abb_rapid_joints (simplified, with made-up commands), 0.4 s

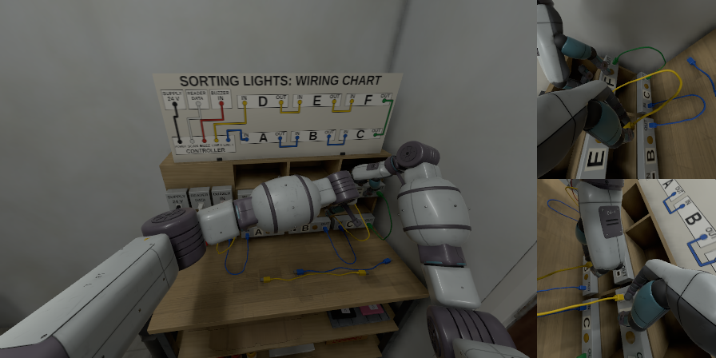R joints 56 24 2 87 48 -90 -61, 834 -370 269, 39 -15 -91, 51 86 8, 15, tips 21 34 153, 23 83 155, 9 55 93. L joints 85 4 -79 82 31 -68 17, 780 -254 205, 42 25 -87, -59 81 -5, 3, tips 21 -41 153, 24 -73 155, 9 -56 79. Torso joints 540. Base. Head 0 29. Camera 156 0 695, 88 0 -48, 0 -100 0
T_ROB_R: MoveAbsJ [56.3,24.3,1.9,86.9,47.5,-90.0,-60.7], v10, fine, tool0;
T_ROB_R: g_MoveTo 14.6;
T_ROB_R: Set_thumb [21.1,33.6,153.2];
T_ROB_R: Set_index [22.8,82.7,154.9];
T_ROB_R: Set_middle [8.7,54.5,92.9];
T_ROB_L: MoveAbsJ [85.5,4.1,-78.8,82.0,31.1,-68.2,17.3], v10, fine, tool0;
T_ROB_L: g_MoveTo 2.6;
T_ROB_L: Set_thumb [20.7,-41.5,153.4];
T_ROB_L: Set_index [24.1,-73.3,155.0];
T_ROB_L: Set_middle [8.9,-55.5,79.2];
Set_torso [539.9];
Set_base [0.0,0.0,0.0];
Set_head [-0.1,28.7];

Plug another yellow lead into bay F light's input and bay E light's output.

T_ROB_R: MoveAbsJ [53.9,23.1,2.7,91.9,37.8,-88.1,-49.8], v50, fine, tool0;
T_ROB_R: g_MoveTo 14.0;
T_ROB_R: Set_thumb [21.4,33.0,153.1];
T_ROB_R: Set_index [22.9,82.7,154.8];
T_ROB_R: Set_middle [8.7,54.6,93.1];
T_ROB_L: MoveAbsJ [86.5,5.4,-77.6,81.7,37.5,-63.0,9.1], v40, fine, tool0;
T_ROB_L: g_MoveTo 0.0;
T_ROB_L: Set_thumb [22.3,-48.2,152.1];
T_ROB_L: Set_index [25.0,-66.9,153.4];
T_ROB_L: Set_middle [8.8,-55.6,79.4];
Set_base [0.1,0.0,0.0];
